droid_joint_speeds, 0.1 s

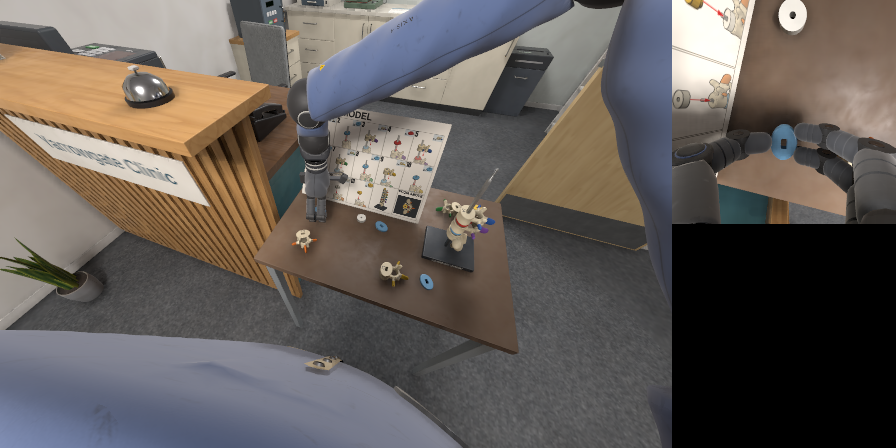R joints 116 -12 -114 102 -56 18 5, 553 295 23, 0 0 -100, -94 -33 0, 25, tips 0 -26 158, 15 21 160, -15 23 160. Torso joints 524. Base. Camera 125 32 574, 57 27 -78, 43 -90 0

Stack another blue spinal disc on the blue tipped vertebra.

[0.01, 0.02, 0.01, 0.01, -0.01, 0.01, 0.00, 0.94, 0.000, 0.000, 0.000, 0.000, 0.000, 0.000, 0.000, 0.000, 0.000, 0.000, 0.000, 0.000, 0.00]
